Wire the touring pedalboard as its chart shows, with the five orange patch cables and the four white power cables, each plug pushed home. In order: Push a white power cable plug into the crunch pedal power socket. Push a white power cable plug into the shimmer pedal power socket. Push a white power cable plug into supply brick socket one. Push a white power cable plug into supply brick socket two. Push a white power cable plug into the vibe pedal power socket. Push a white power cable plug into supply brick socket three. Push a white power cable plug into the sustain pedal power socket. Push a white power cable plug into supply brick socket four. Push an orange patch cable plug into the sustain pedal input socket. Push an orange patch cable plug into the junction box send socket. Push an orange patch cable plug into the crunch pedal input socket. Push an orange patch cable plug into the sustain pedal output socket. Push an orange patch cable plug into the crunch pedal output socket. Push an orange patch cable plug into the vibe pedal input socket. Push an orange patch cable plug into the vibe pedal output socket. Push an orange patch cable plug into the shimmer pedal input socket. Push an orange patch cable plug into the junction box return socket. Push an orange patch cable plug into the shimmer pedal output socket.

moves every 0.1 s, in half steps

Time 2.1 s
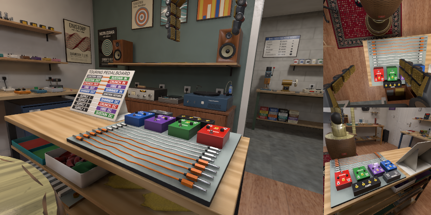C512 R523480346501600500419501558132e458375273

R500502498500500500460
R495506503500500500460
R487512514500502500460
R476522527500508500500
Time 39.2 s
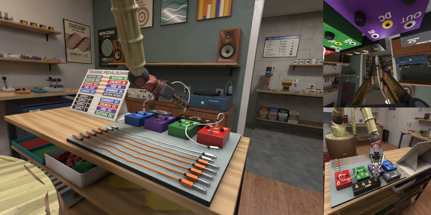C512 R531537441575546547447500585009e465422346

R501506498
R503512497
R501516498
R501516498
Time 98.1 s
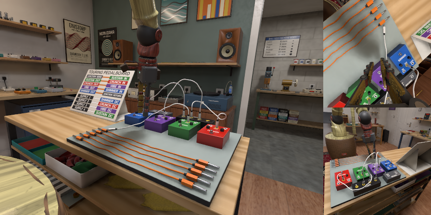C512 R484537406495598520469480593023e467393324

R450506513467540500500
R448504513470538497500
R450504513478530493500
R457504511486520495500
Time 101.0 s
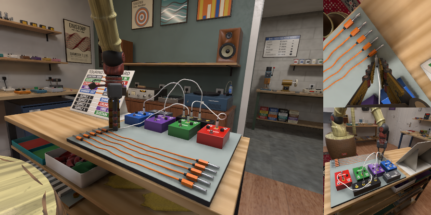C512 R454556410501600499465501594013e451408343

hold
hold
hold
hold
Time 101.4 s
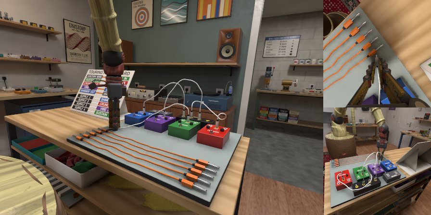C512 R454556411500600500465500594010e451408343

hold
hold
R500488494
R502466491
R501440496
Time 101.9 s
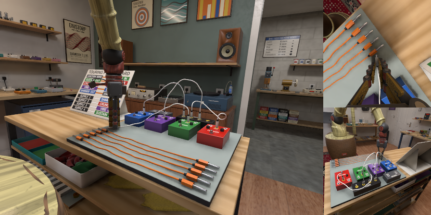C512 R454553410501600500465500594009e451406341

R507426496502498501500
R535424501509490504500
R571432504518482506500
R605452506526474506500
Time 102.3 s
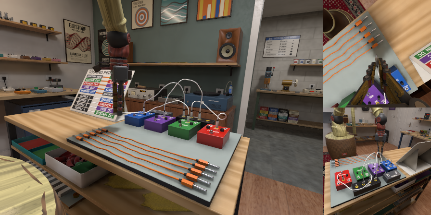C512 R462538411498600507458493591009e455397331

R624470507532470504500
R625482505533470500500
R619482505534472495500
R606480502532474490500
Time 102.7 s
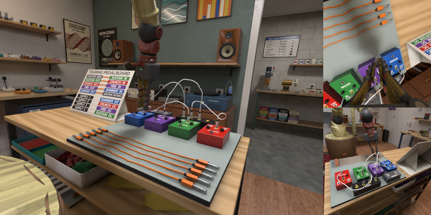C512 R488533413493595529440472575009e468393323

R597482500531476486500
R593484501531478484500
R593486501529478482500
R596486502530478480500
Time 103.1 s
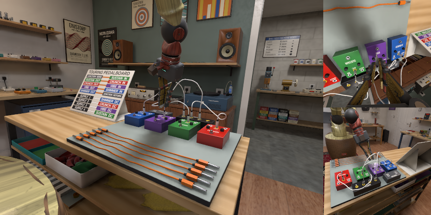C512 R506530413495588546428465559009e477393317

R598488502529480476500
R601490499530482472500
R603490498529482470500
R609488497532482463500
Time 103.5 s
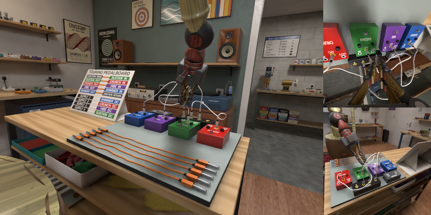C512 R531527414502575566413470538009e486398312

R612488500530484457500
R600498513528488456500
R582512529524490459500
R550536541517494469500
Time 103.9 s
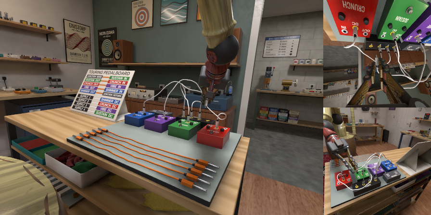C512 R551526416514560579404488525009e493410310

R522550544509498479500
R504550532505500488500
R496540516
R493526506
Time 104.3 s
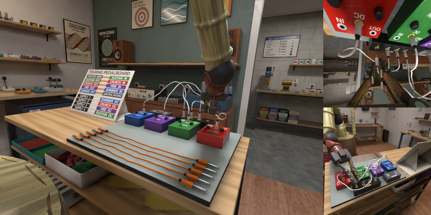C512 R557536424520553583403499523009e496422315

R494516501
R498506500
hold
R500502500
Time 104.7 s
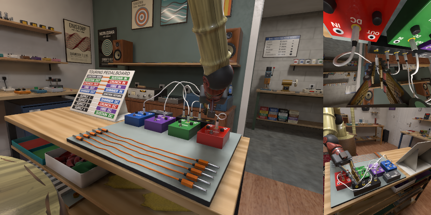C512 R556538425519553583403499523009e496423316

hold
hold
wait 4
R497500497
hold
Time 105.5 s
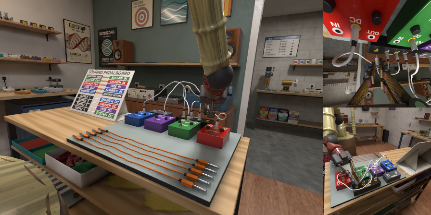C512 R556538425519553583403499523009e496423316

R498502499
hold
hold
hold
R500506498
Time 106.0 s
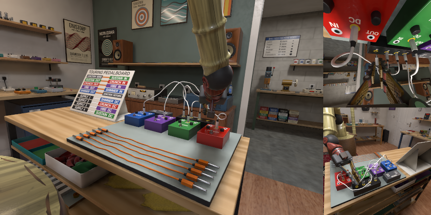C512 R556538425519553583403499523009e496423316

R502512500
R502514501
R502514500
R500512498
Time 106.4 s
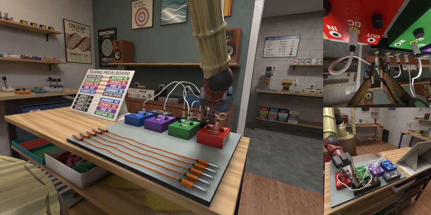C512 R556541426519553583403499523009e497425317

R499510496
R497510497
R497512497
R497512495
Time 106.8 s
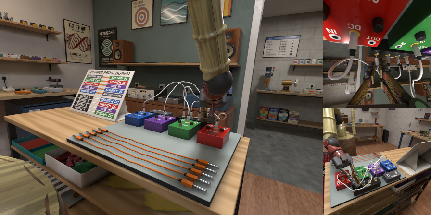C512 R556542426520552583403500523009e497427317

R495512489
R496512483
R494512477
R493512473
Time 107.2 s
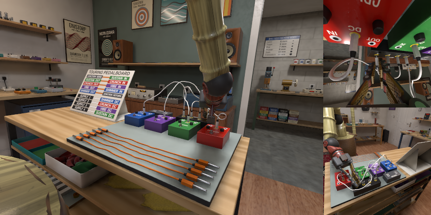C512 R556542425520551584403500523010e497426316

R494512475
R495512479
hold
R497512495
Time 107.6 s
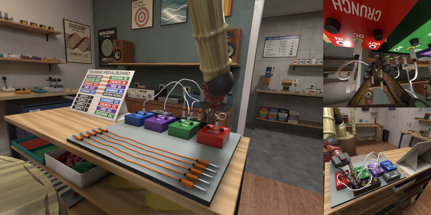C512 R556542422520551584403500523009e497426315

R498514499
R500518498
R500524498
R499526496
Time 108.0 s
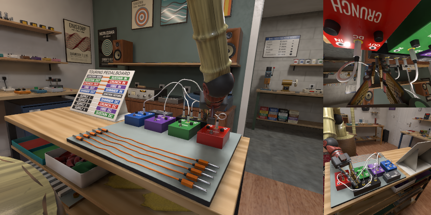C512 R556543422519552583403499523009e497427316

R497524495
R497524495
hold
R497516495
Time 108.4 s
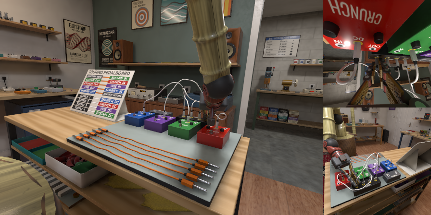C512 R556543422520551584403500523009e497427316

R497510495
R497504495
R497502495
R496500493
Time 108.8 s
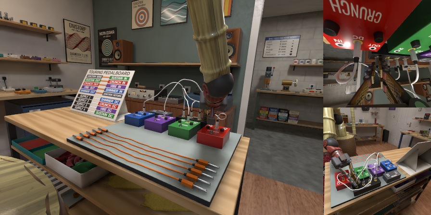C512 R556543422519552583403499523009e497426315

hold
hold
R497500495498500500515
R497500495498500500509
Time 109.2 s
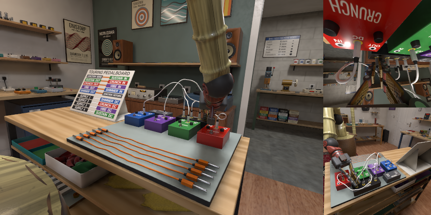C512 R556543422520552583403500523009e497426315

hold
hold
hold
hold
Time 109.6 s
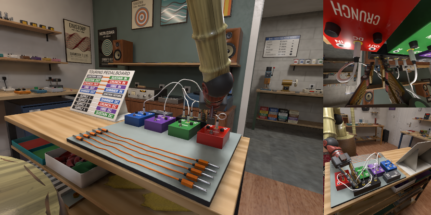C512 R555543422520553583403500523018e496426315

R498496492
R496486478
R493470465
R489458455
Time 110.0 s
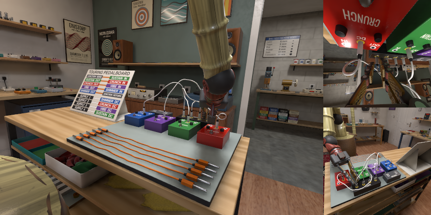C512 R555541419520553583403500523018e495422312

R488442452495496497500
R489432449488492493500
R487428448476486488500
R484436444466478482500
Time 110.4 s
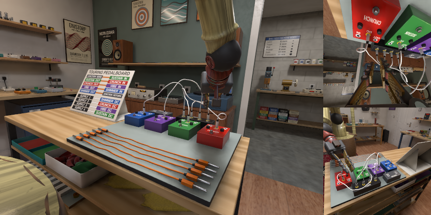C512 R552528409519557580402505520018e489408303

R478456440460472479500
R472486431458470480500
R467514428458468482500
R465532428459466484500
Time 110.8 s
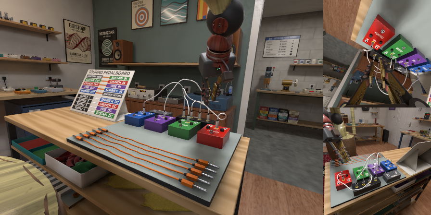C512 R546521394513577562403523492018e484394298

R464540431459464484500
R464544433459464486500
R463544435460462490500
R464544433461460492500
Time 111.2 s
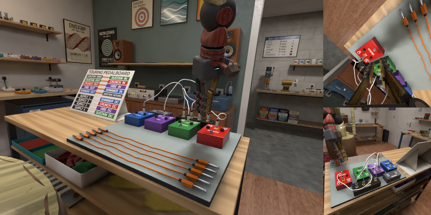C512 R539528380508591541412526460018e484389300

R466546432461460493500
R466550432462460495500
R467552434463460499500
R467552436463460501500
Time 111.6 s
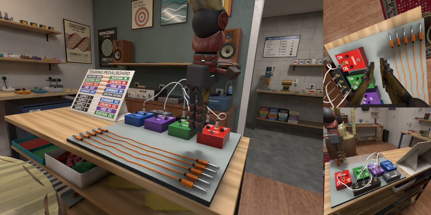C512 R532538367503599517429514431018e484391304

R471548443469466502500
R475542453480478501500
R482532463490490501500
R488520476496496501500
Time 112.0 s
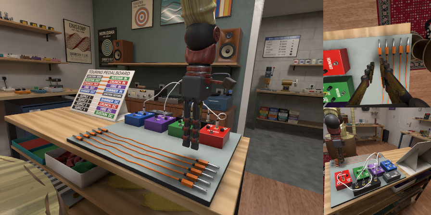C512 R526547357500600501442501418018e486394308

R494510485
R498508490
hold
hold
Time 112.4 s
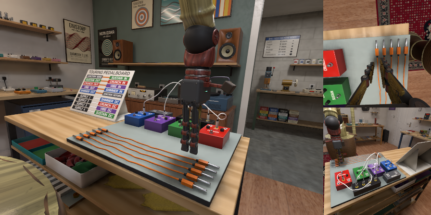C512 R526548356500600501443501418018e486394308

hold
hold
R508504492
R517506485
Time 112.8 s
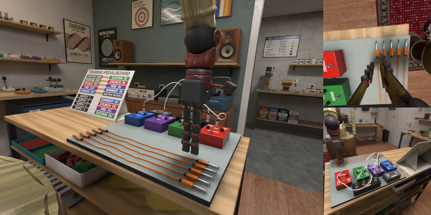C512 R527549355500600501443501418018e487394308

R522514482500498500500
R521518484
R514522490
R507522496
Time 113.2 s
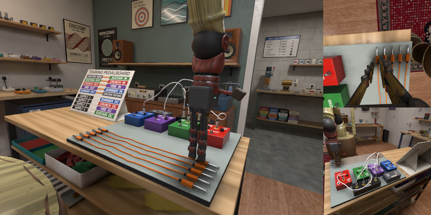C512 R530552352500600501444501417018e490396308

R502522500
R502520501
R502516501
R502518501500500500481
